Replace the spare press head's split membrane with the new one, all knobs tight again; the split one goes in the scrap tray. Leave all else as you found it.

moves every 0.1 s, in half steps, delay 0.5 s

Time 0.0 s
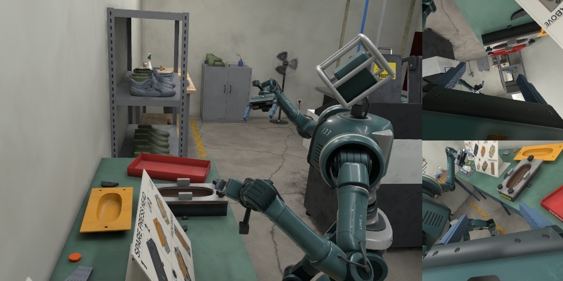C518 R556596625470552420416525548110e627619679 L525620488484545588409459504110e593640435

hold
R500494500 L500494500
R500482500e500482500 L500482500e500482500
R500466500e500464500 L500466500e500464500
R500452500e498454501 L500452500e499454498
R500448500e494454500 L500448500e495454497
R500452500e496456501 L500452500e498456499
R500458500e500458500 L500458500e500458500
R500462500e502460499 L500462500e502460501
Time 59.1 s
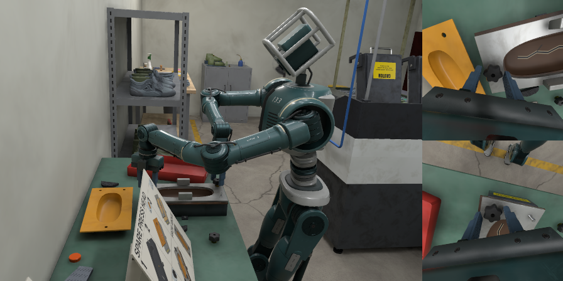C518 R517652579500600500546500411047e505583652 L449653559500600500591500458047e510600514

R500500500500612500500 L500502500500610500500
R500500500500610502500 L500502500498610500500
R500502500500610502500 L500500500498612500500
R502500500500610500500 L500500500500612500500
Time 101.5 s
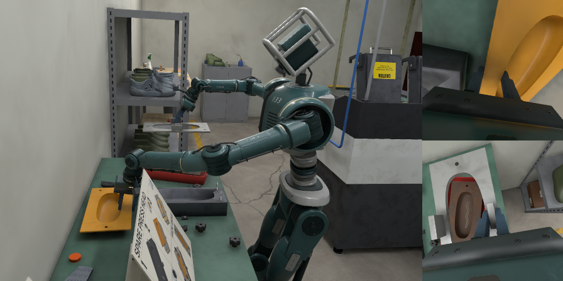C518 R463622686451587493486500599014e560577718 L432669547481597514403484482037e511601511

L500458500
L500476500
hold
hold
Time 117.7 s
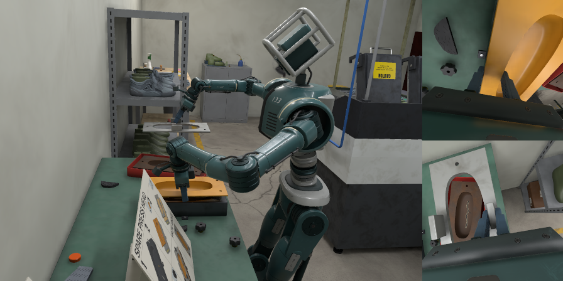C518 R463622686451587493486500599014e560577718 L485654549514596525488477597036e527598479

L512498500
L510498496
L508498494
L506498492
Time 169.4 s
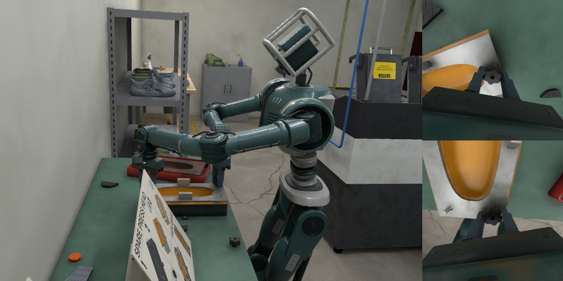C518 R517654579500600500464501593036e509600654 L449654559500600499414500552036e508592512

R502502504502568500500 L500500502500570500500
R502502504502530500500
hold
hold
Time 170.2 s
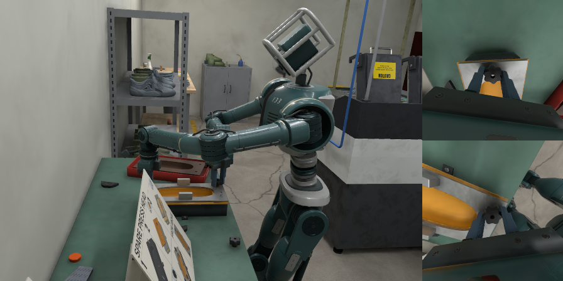C518 R517654578500600500572501569035e512610653 L450654559500600500516500599035e508590511

R502496498 L500500496500492500500
R502474498 L500500498500456500500
R498450502500498502526e484464501 L500500500500416500500
R485438521498494508500e479440523 L500500500502396500500e502512502
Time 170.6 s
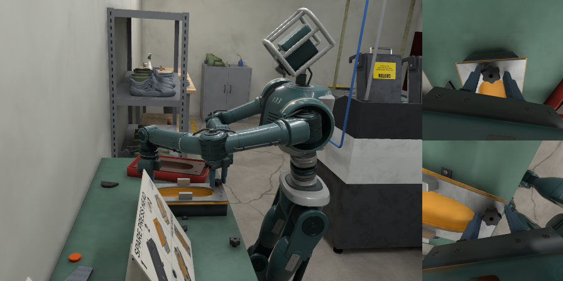C518 R517654579500600500574499567054e513610653 L450654560500600500518500598051e507590512

R467440541497490516500e482424549 L500500500502392500500
R452456564497486522500e497438576 L500502500500390500500
R441474580497482526500e515458594 L500500502500390500500
R435484588497480530500 L500500502502390500500
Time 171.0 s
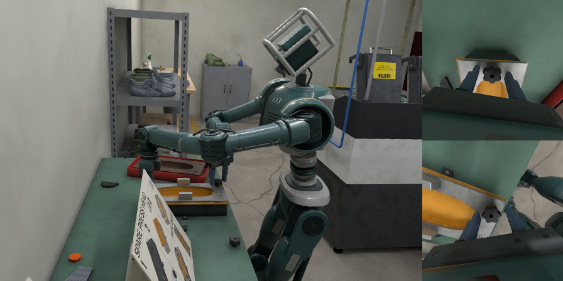C518 R517651579500600500574499567056e512609653 L450654559500600500497500600054e508590511

R435486586495478532500 L500500500502392500500
R439486582495480530500 L500500498502392500500
R443486578497482528500e557494590 L500500500500392500500
R454488562499486522500e550498570 L500500500500390500500
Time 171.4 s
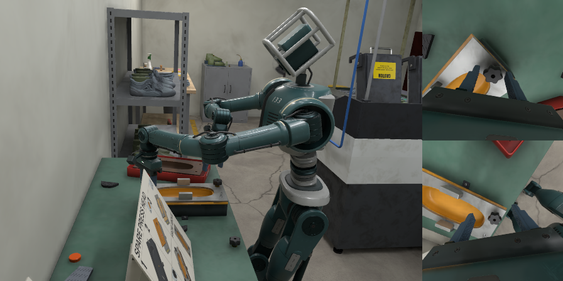C518 R508640591485599497566512574080e510594667 L450654559500600499421500561054e508592512

R469492543499490516500 L500500500502390500500
R485496523498494508500 L500500500502390502500
R494498506 L500500500500392500500
L498500500502392500500
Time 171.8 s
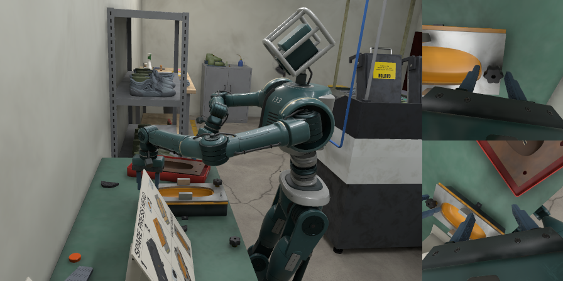C518 R496637606467594490552527581080e517591684 L450654559500600500400500496054e508593512

L498500500502392500500
L500500500502390500500
L500496500500398500500
L502474500500436500500
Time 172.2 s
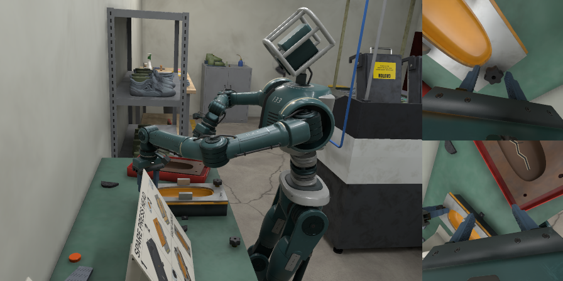C518 R490636614459590487543532584080e525590695 L450654559499600500433499426054e509595512

L504452498500474500500
L522448485500486500500
L543464471500480500500
L564488454500472500500
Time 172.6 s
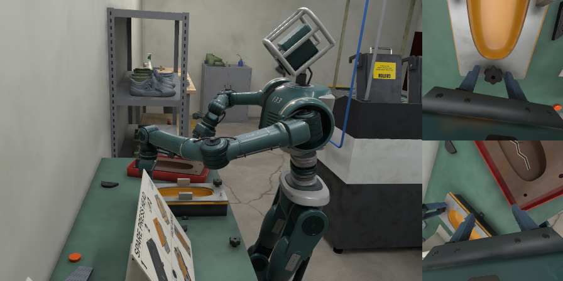C518 R490635614459590487543532584080e525590695 L450654559500600500505500400054e509596512

L578510445500466498500
L586520441502462498500
L586520441502462498500
L586520441500462498500
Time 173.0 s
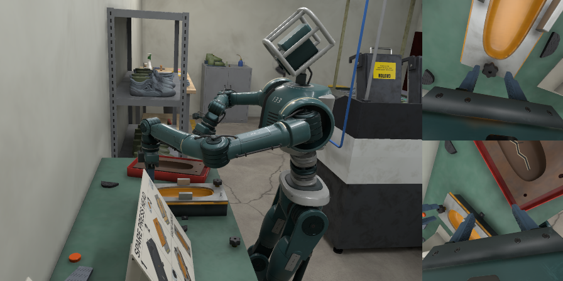C518 R490635614459590487544532584080e525590695 L453646557499600500529500404054e509594509

L586520441500462498500
L586520441500462498500
L586520441502462498500
L586520441502462498500
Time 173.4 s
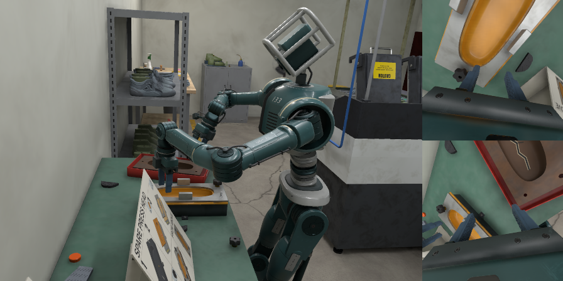C518 R490635614459590487544532584080e525590695 L471647545499600500555501416054e520598487

L586520441500462498500
L584518443500464498500
L584518443500464498500
L584518443500462498500
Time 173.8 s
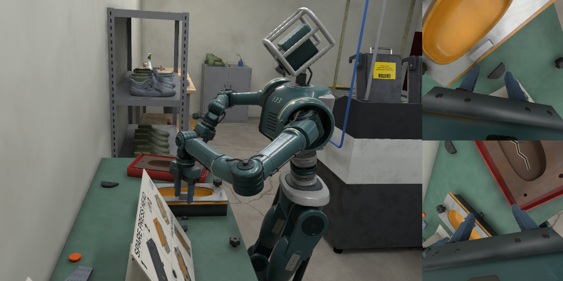C518 R490635614459590487544532584080e525590695 L487651534499600499573501432054e531599476

L584518443502462498500
L582518445502464498500
L576516447500466498500
L561512460500472498500
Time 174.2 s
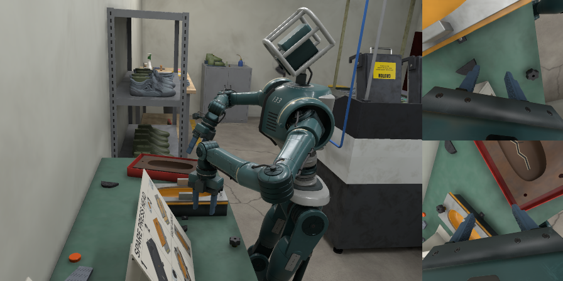C518 R490635614459590487544532584080e525590695 L505655522499600500589501455054e548597463

L541508471500480500500
L522506485
hold
L500500500500500498500
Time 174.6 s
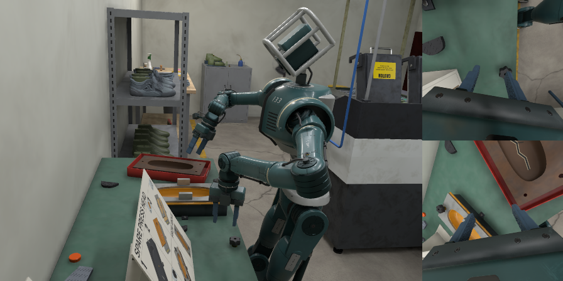C518 R490635614459590487544532584080e525590695 L522658511500600500598500480054e567587454

hold
hold
hold
L498518498500498500500
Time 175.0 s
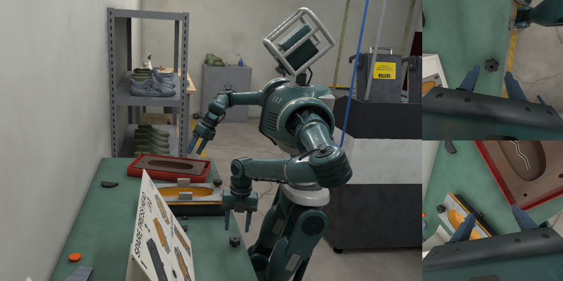C518 R490635614459590487544532584080e525590695 L530660505499600500600501492054e577579452

L496538498500496500500
L496546498500496500500
L498544498
L498538500
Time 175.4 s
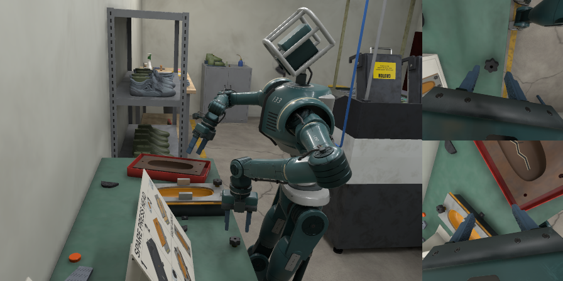C518 R490635614459590487544532584080e525590695 L530660505500600500600500492054e576579452

L500530500
L500516502
L500506500
hold
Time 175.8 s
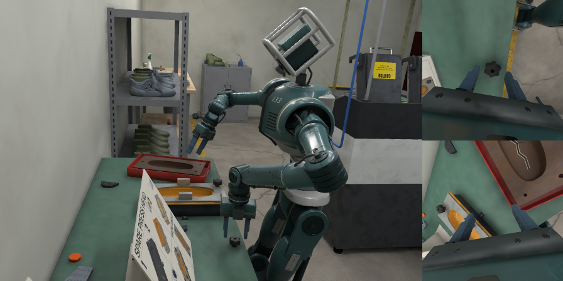C518 R490635614459590487544532584080e525590695 L529667505500600500600500494054e575582452

L500500500500500500460
L500498500500500500460
L500498500500500500460
L500500500500500500461
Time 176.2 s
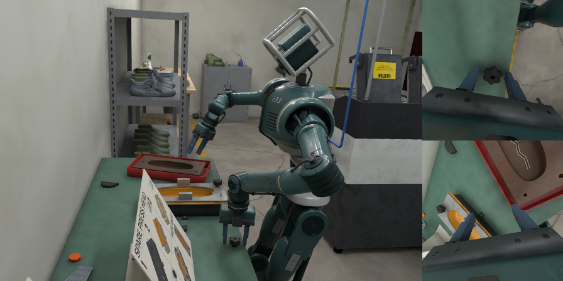C518 R490635614459590487544532584080e525590695 L529673505500600500600500494054e573585453

hold
hold
L500496500
L500476502
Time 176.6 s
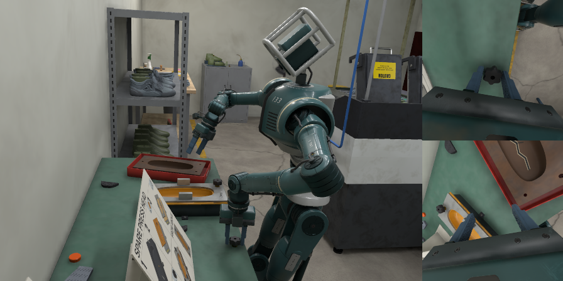C518 R490635614459590487544532584080e525590695 L529673505500600500600500494037e573585453

L498454510500502502500
L493444536500508502500
L488446562500514500500
L483452583500520498500
L481454591500522498500
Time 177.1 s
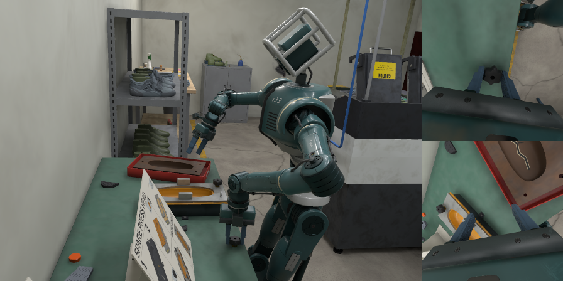C518 R490635614459590487544532584080e525590695 L529672505500600500600500494036e573585453

L481456593500522500500e405558543
L481456593500522500500e400548553
L481456593500522500500
L479458593500522500500
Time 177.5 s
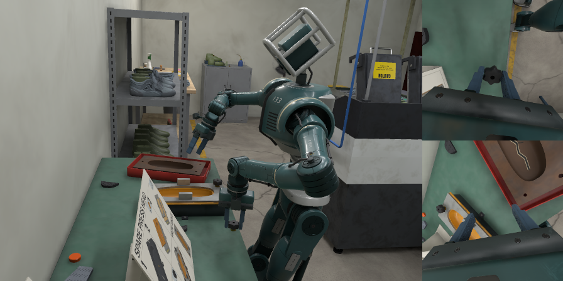C518 R490635614459590487544532584080e525590695 L527661514499600500599501488036e570586453

L481464589500522500500
L483470583500520500500
L488488564500516500500
L491504544502510500500
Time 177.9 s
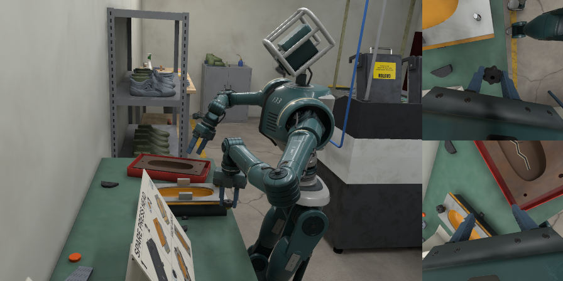C518 R490635614459590487544532584080e525590695 L522650537500600500595500470036e546600465

R500500500 L495508520502504502500
L498504506
hold
hold
